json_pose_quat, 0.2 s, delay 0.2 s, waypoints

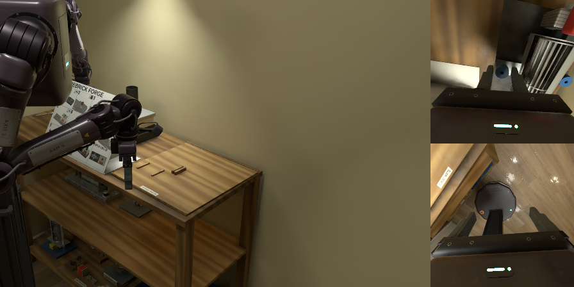R 288 -106 188, 0 0 -100, 0 -100 0, 110. L 96 753 76, 1 -1 -100, 71 71 0, 36. Base. Camera 284 -1176 776, 22 89 -41, 98 -21 6
{"right": {"position": [0.288, -0.106, 0.188], "rotation": [0.001, 1.000, 0.000, -0.001], "gripper": 0.110}, "left": {"position": [0.096, 0.753, 0.076], "rotation": [0.004, 0.384, 0.923, -0.002], "gripper": 0.036}, "base": [0.000, 0.000, 0.000]}

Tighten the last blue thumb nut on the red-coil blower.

{"right": {"position": [0.288, -0.107, 0.187], "rotation": [0.000, 1.000, 0.000, -0.001]}, "left": {"position": [0.096, 0.754, 0.077], "rotation": [0.004, -0.012, 1.000, -0.001]}}
